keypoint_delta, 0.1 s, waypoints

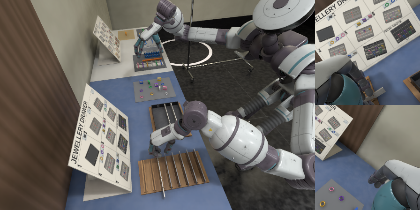R -72 508 1015, 0 100 0, -96 0 -28, 119, tips 21 -14 152, 30 130 154, 6 130 155. L -14 681 445, -2 100 1, 99 1 15, 11, tips 21 -42 153, 30 -73 155, 6 -74 154. Base. Camera 742, -4 68 73, 100 5 0

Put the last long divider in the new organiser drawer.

R500500500t500500500i500500500 L501501468482500497491497498t500500500i500501500m500501500 B501500500
